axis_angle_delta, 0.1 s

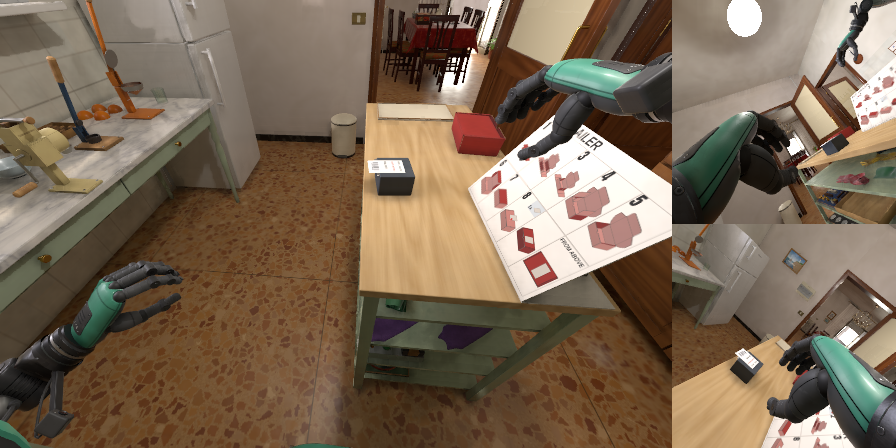R 515 -217 1173, 44 16 -88, 83 30 47, 49, tips 15 14 124, 21 79 126, 4 79 125, -13 80 122, -27 82 109. L 349 335 933, 72 -56 -41, -32 25 -91, 29, tips 15 -25 124, 21 -69 125, 4 -69 125, -13 -69 122, -27 -72 109. Base. Head 6 39. Camera 123 6 1340, 72 9 -69, 11 -99 -1

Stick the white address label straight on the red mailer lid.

right position: 0.0 0.3 0.0; rotation: -0.98 0.11 0.14 0.1; gripper: 4.9; thumb: 0.0 0.0 0.0; index: 0.0 0.0 0.0; ring: 0.0 0.0 0.0; little: 0.0 0.0 0.0
left position: 0.0 0.2 -0.1; rotation: -0.98 0.20 0.07 0.2; gripper: 3.0; thumb: 0.0 0.0 0.0; index: 0.0 0.0 0.0; middle: 0.0 0.0 0.0; ring: 0.0 0.0 0.0; little: 0.0 0.0 0.0
base: 0.2 1.3 -1.9
head: -0.1 0.0
